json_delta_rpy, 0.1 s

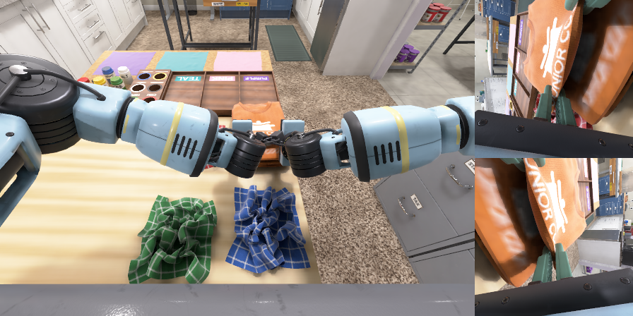R 603 -134 850, 82 1 -58, 58 1 82, 8. L 601 -12 851, 82 0 -58, -58 -1 -82, 8. Base. Head 0 53. Camera 201 0 1266, 60 0 -80, 0 -100 0

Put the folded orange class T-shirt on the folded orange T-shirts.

{"right": {"position": {"x": -5.4, "y": -0.7, "z": -2.5}, "rotation": {"roll": 0.0, "pitch": 0.3, "yaw": -0.4}, "grip": 0.05}, "left": {"position": {"x": -5.1, "y": -1.2, "z": -2.7}, "rotation": {"roll": 0.0, "pitch": 0.1, "yaw": 0.1}, "grip": 0.04}}
